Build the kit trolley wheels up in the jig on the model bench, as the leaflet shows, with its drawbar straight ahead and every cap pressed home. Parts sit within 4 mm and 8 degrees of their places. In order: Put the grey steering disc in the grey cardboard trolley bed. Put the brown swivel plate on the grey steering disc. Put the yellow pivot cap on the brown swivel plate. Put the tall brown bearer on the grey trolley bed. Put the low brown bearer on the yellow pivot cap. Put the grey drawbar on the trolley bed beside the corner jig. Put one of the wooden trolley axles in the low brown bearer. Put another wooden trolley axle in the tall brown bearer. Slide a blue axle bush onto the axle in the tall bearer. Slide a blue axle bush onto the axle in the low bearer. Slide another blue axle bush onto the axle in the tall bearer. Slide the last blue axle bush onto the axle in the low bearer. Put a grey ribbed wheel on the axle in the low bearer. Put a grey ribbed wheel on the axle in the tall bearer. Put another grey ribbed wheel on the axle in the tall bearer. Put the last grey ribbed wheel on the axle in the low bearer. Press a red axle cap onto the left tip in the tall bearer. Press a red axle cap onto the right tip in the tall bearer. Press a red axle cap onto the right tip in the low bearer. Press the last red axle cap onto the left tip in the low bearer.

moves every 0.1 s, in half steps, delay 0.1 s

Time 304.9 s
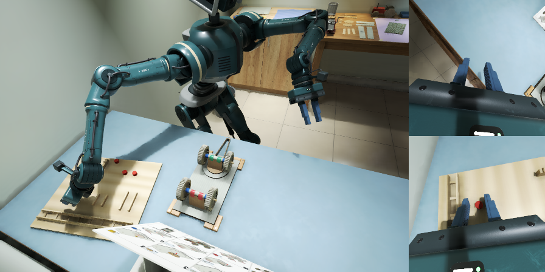C544 R364670358430570509513499599031e411592417 L585641401519571432404500473032e611592503

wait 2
R500502500
R500506500
R500510500500500500503
R500510500
R498510501500500500494
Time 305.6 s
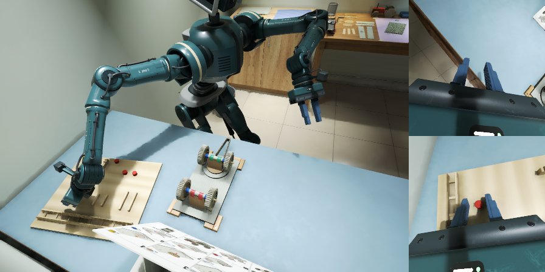C544 R364672358430571509513499599034e411593416 L584641401519571432404500473032e611592503

R498512501
R500512500
R501512502
R501510502498500501500
R500508500
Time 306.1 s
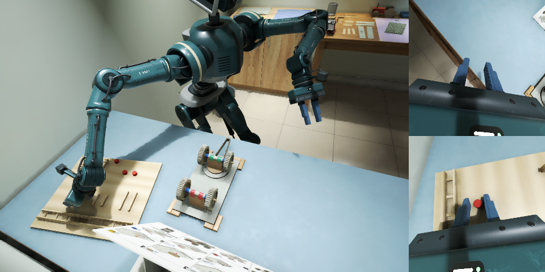C544 R364675358430570509513500599028e412594416 L584641401519571432404500473032e611592503

hold
R500500500500498500503
hold
R500500500500500500500
R500500500500502500496
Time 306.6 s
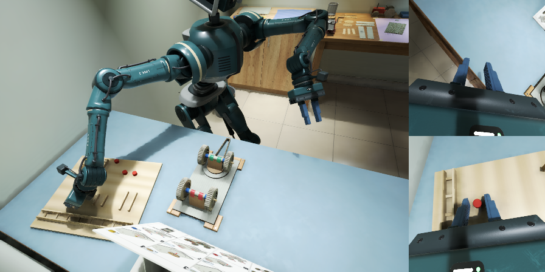C544 R364675358429570508512500599031e412594416 L584641401519571432404500473032e611592503

hold
R500500500500500500500
hold
hold
R500500500500500500473
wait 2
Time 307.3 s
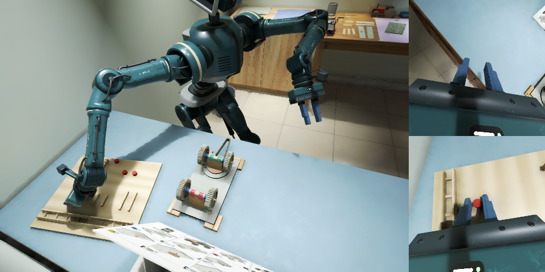C544 R364675358430570509513500599018e412594415 L584641401519571432404500473032e611592503

hold
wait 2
R503484501
R507466502
R521448506499498498500
R538444509500498494500
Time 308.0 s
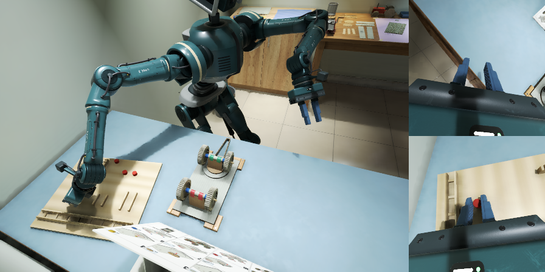C544 R366669359430571508512500599017e411590418 L584641401519571432404500473032e611592503

R565450513501498489500
R585462517500498487500
R598468519500498485500
R601470520499498484500
R601472520499496484500
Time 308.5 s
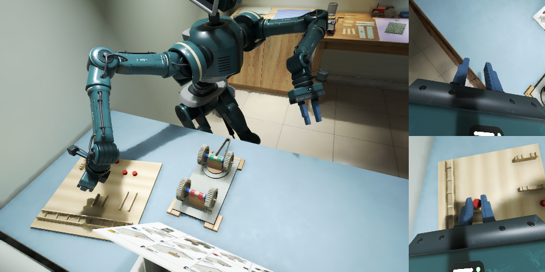C544 R387658363438578506509500600017e410579425 L585641401519571432404500473032e611592503

R603472519499496484500
R603472519501498485500
R601472520501498485500
R601470520499496484500
R603470519499496484500
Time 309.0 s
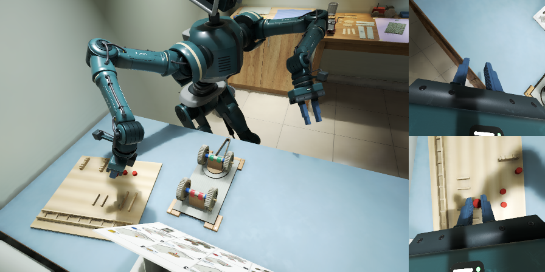C544 R414650368449586503505500600017e410575429 L584641401519571432404500473032e611592503

R603470519501498483500
R604470517501498483500
R602474511499496484500
R602482505499496484500
R606492495501496485500
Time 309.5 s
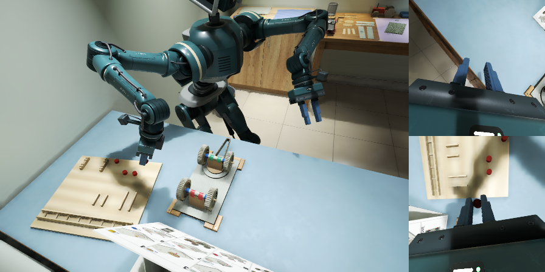C544 R441643372462592500502501600017e411578425 L584641401519571432404500473032e611592503

R607498487503496484500e524546438
R608500482501496485500e537532440
R606500483500496485500e545518444
R603502486500494485500
R600500485501496485500
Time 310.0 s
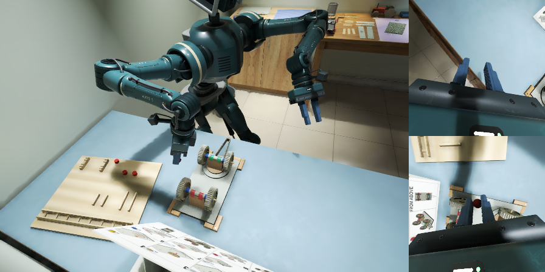C544 R469642369474596500498499600017e421585410 L585641401519571432404500473032e611592503

R601500482501496485500
R607498480499494484500
R610500482499494484500
R612500483501494483500
R612500481501494483500
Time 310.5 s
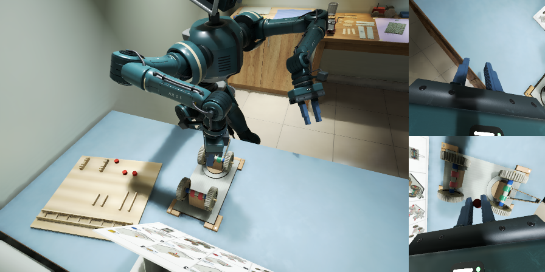C544 R497642365486599501493498600017e441574402 L584641401519571432404500473032e611592503

R610500482499496484500
R608500482499496484500
R610498483499494484500
R610498482499494484500
R608498482500496485500
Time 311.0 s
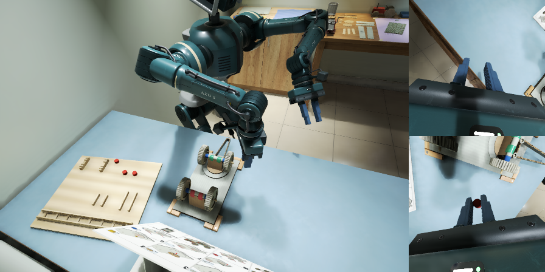C544 R525642360500600501489499599017e462573398 L584641401519571432404500473032e611592503

R598500483500496485500
R584500486498496488500
R565500487499496490500
R546498492500498494500
R523498495499498496500
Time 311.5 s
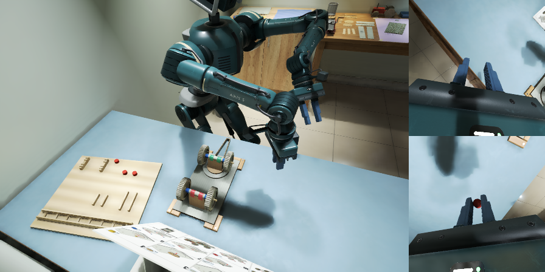C544 R545642357509600502486499599017e477576396 L585641401519571432404500473032e611592503

R510498499
R502500499
hold
hold
B500500497
B501501490
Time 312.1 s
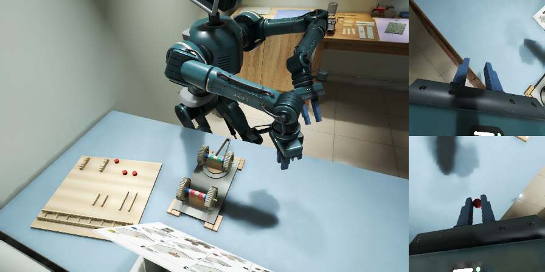C544 R546642357510600501485500599017e477576396 L584641401518571432404500474032e611592503

B501502482
B502503474
B502503466
B503504458
B503505450
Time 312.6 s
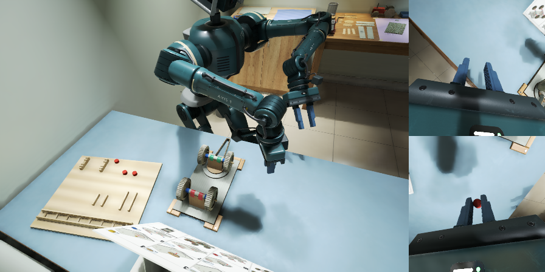C544 R531642353510600500496500600017e467576400 L574641393511571430401500484032e611592491

B504506443
B504506437
B505506432
B505507428
B505507424
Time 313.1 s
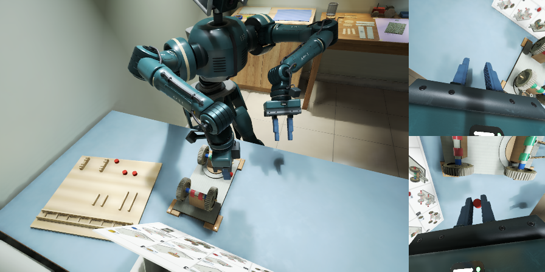C544 R496642351510599498519500598017e445576411 L547641380495571430400500507032e607592467

B506508420
B506508418
B506508416
B506508414
B506508414
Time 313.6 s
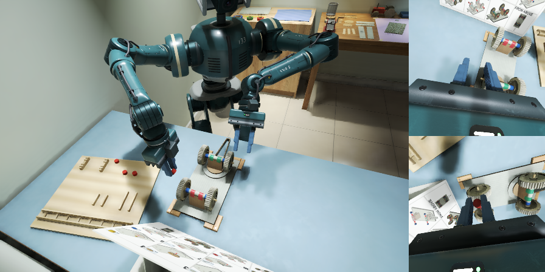C544 R452642360509599495548500588017e421576433 L510641372474571435407500537032e592592437

B506508415
B506508417
B506508419
B505507423
B505507427
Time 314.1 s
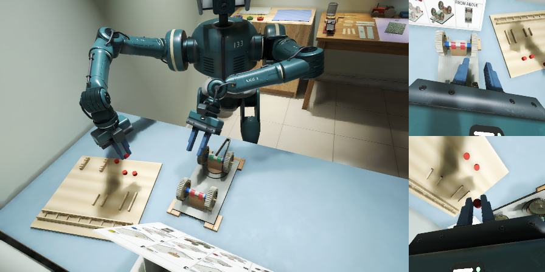C544 R413642382507599493572500570017e405576461 L472641376456571445422500563032e570592414

B505507432
B504506437
B504505443
B503505449
B503504456
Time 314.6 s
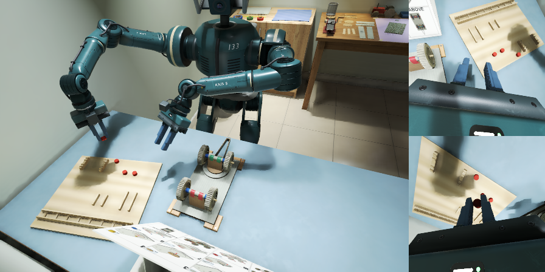C544 R390642406505599491586500552017e400576484 L445641387445571457438500579032e549592401

B502503464
B502503473
B501502481
B501501489
hold
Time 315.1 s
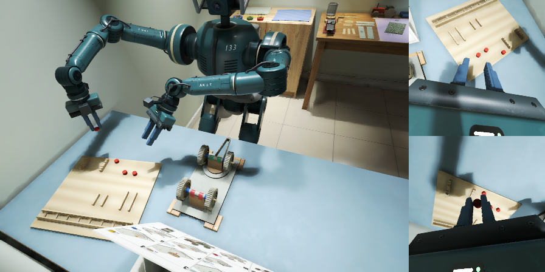C544 R382642417504599491590500543017e399576494 L435641393441571462446500584032e540592397

hold
hold
hold
hold
L482514497
L462530491
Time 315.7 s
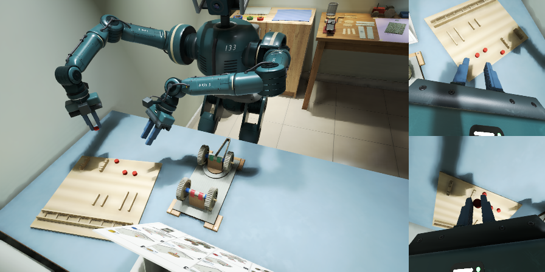C544 R382642417504600491590500543017e399576494 L435641393441571462446500584032e539592398

L441548487
L428556485
L422562485
L421564483
L427570483498498501500
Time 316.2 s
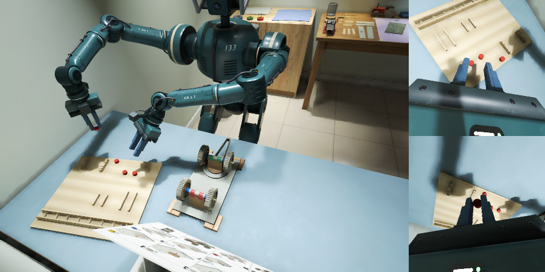C544 R381642417504600491590500543017e399576494 L417655389441571462446500584032e522604404

L438572484
L456560489
L474546492
L488524495
hold
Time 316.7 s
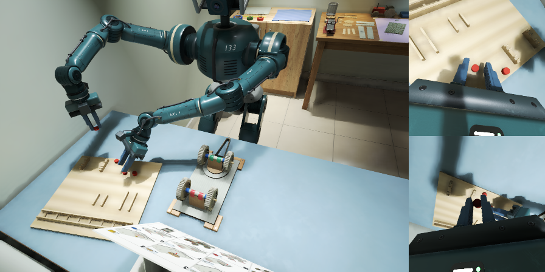C544 R382642417504600491590500543017e399576494 L405670386441571461445500584032e511615413

hold
hold
L500502500
L500506500
L500510500500500500503
L500510500
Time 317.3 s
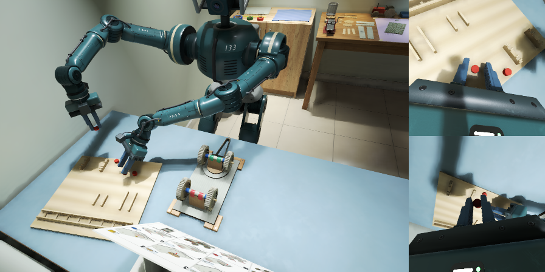C544 R382642417504600491590500543017e399576494 L405671386441571461445500584032e510616413

L500510500502500499493
L500510500
L500512500
L500512500
L500508500
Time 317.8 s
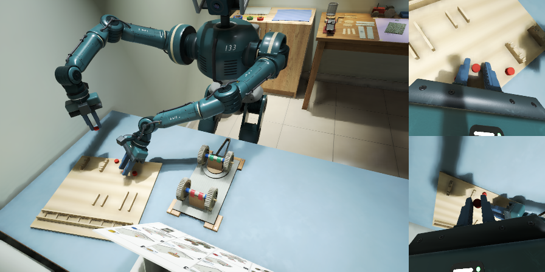C544 R382642417504600491590500543017e399576494 L405674386441571462445500584028e510618414

L500504500
L500502500
hold
hold
L500500500500500500472
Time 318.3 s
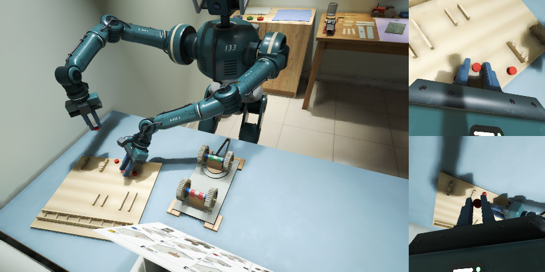C544 R381642417504600491590500543017e399576494 L405675386441571462445500584028e510618414

hold
hold
hold
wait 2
L501484502
L505464503
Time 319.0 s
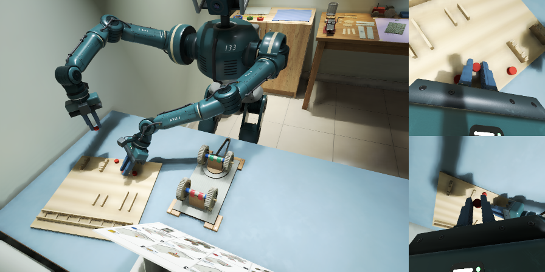C544 R381642417504600491590500543017e399576494 L405674386441571462445500584017e510617414

L515448500503498501500e519460479
L526444496509494503500
L543448490516486505500
L560460485523480507500
L568464482526478508500
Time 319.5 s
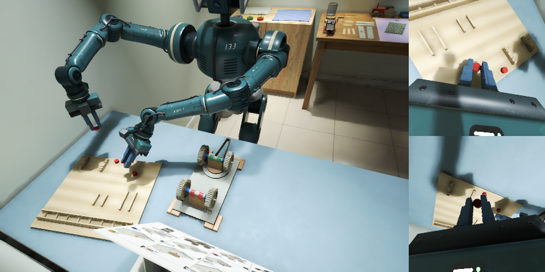C544 R381642417504600491590500543017e398575494 L414661385442573464438489578017e520608405

L568464482528478508500
L568464482527478506500
L568464482527478506500e566480470
L567464480528478508500
L569464480528478508500
